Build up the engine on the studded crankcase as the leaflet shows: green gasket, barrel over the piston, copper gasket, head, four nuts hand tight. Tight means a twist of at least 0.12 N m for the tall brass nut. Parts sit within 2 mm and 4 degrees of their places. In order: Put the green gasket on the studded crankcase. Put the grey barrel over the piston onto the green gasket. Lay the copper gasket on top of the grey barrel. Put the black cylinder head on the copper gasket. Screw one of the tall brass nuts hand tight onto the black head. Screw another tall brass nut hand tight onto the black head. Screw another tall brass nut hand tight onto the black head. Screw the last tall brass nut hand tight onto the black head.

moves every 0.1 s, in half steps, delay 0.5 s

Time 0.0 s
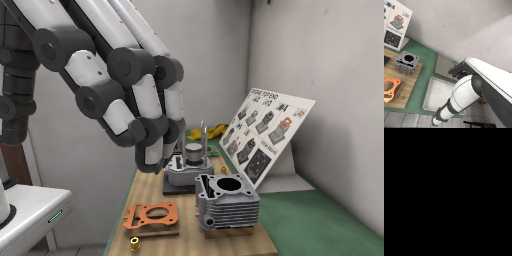C516 R472517301499600500598501482137t521485675i530648677m506649678r482650673l460647646e355459362

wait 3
Re500490500
Re498482501
Re498476501
R497502500e498476501
Re498472501
Re500468500
Re500464500
Re502462499
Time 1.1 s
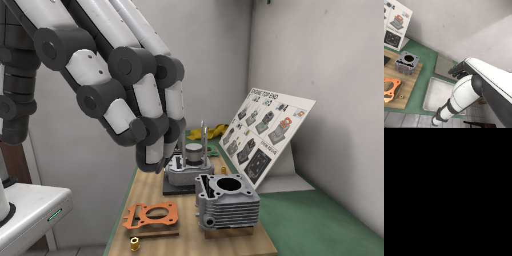C516 R472517301499600500598501482137t521485675i530648677m506649678r482650673l460647646e355457362

R500500500e502460499
Re503458497
Re503458497
Re503458497
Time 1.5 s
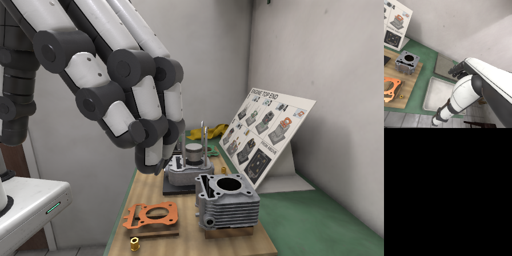C516 R471517301499600500598501482137t521485675i530648677m506649678r482650673l460647646e355449362

Re505458496
Re505458496
Re506458495
Re506458495
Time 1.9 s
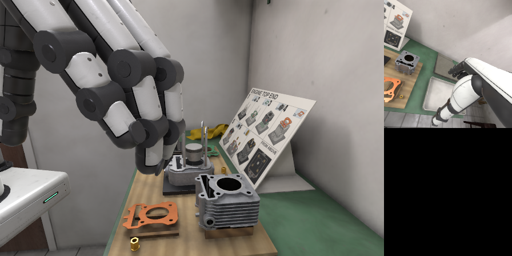C516 R472518301499600500598501482137t521485675i530648677m506649678r482650673l460647646e355442362

R499498498e506458495
Re508458494
Re508460494
Re506468495
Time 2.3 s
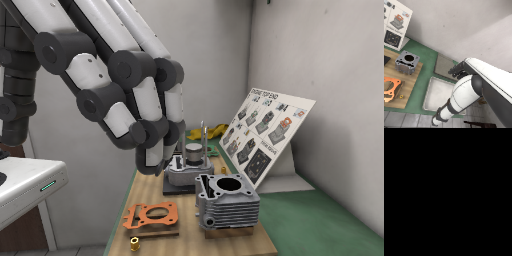C516 R472518301499600500598501482137t521485675i530648677m506649678r482650673l460647646e357431360

Re505474496
Re505480496
R500496500e503484497
Re502488499
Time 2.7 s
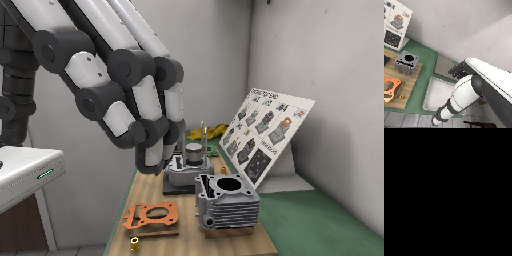C516 R472517301499600500598501482137t521485675i530648677m506649678r482650673l460647646e358424359

hold
hold
hold
B499503500
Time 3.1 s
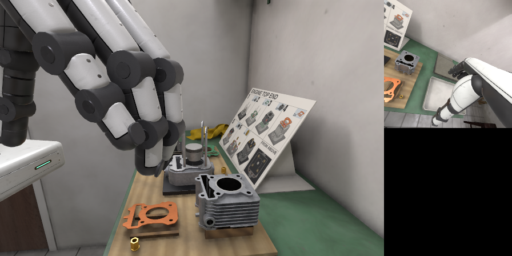C516 R471518301499600500598501482137t521485675i530648677m506649678r482650673l460647646e360417358

B497514500
B493530500
B490543500
B488549500
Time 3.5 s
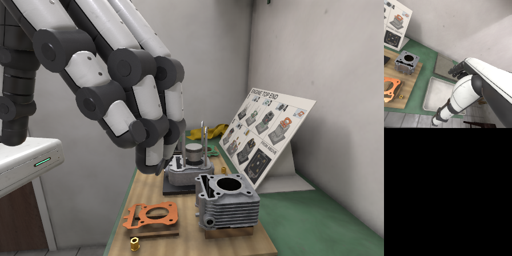C516 R472517301499600500598501482137t521485675i530648677m506649678r482650673l460647646e360416358

B489548500
B491540500
B494527500
B497512500
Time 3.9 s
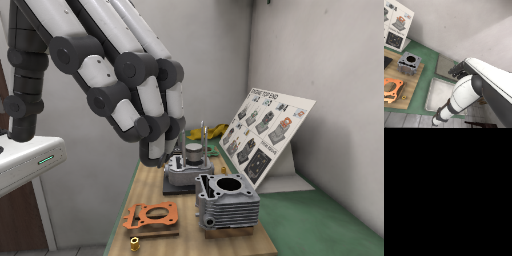C516 R471518309499600501598501482137t521485675i530648677m506649678r482650673l460647646e360416370

hold
hold
hold
hold
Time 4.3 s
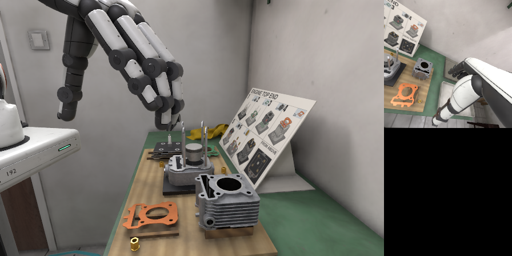C516 R470517328499600500598501482137t521485675i530648677m506649678r482650673l460647646e359416385

hold
hold
R507504523500498500500t500502501i500498501m500497500r500497500l500498501
R517510551500496500500t500508501i500492501m500492500r500492500l500494503
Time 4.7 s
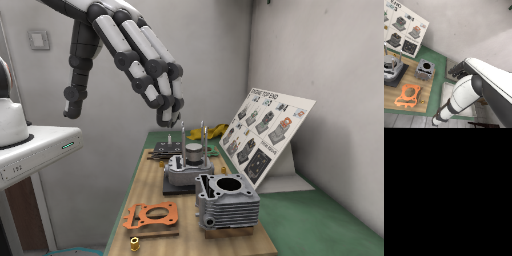C516 R470517330499600500598501482137t521485675i530648677m506649678r482650673l460647646e359416388

R525516576498494501500t500511501i500488501m500488500r500488500l500492504
R529518590497494500500t500513501i500491500m500488500r500488500
R533518598499494498500t500512500i500496498m500488500r500488500
R533518598500492497500t500512500i500494499m500488500r500488500l501497502
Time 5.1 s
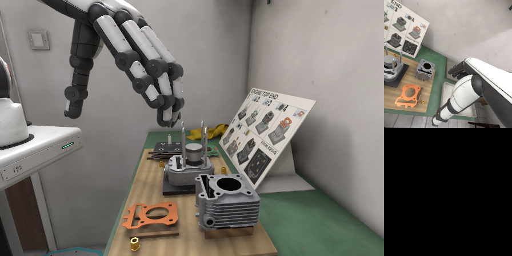C516 R470517331499600500598501482137t521485675i530648677m506649678r482650673l460647646e359416388

R533520601502492499500t500511500i500490500m500488500r500488500l501497502
R533522601502492499500t500505500i500489500m500490500r500495500l501495502
R532522604502492499500t500504500i500490500m500495500r500495500l500491504
R532520604502492499500t500503500i500496500m500497500r500496500
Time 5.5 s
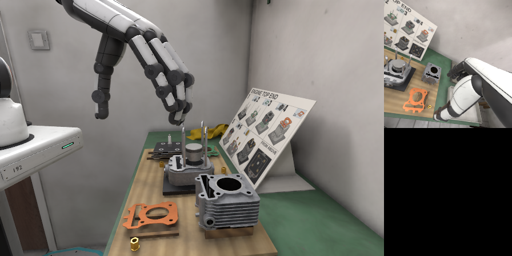C516 R476521348498600498599501486116t522498677i530635679m506636678r482636673l460639650e357416388

R534520602500492497500t500503500i500497500l500491502
R534522602502492499500l500494501
R533520601502492499500t500510500i500494500m500496500
R533520601502492499500t500502500i500499500m500499500
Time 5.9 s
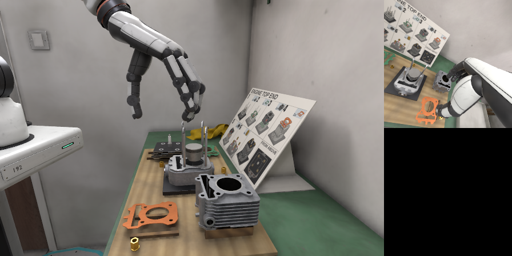C516 R483525367499600497600501490094t522509677i530625678m506623678r482624673l461635652e359416386

R531520599502492499500t500499500
R531522602502492499500m500502500
R531520599502492499500t500498500
R533520598502492499500i500501500
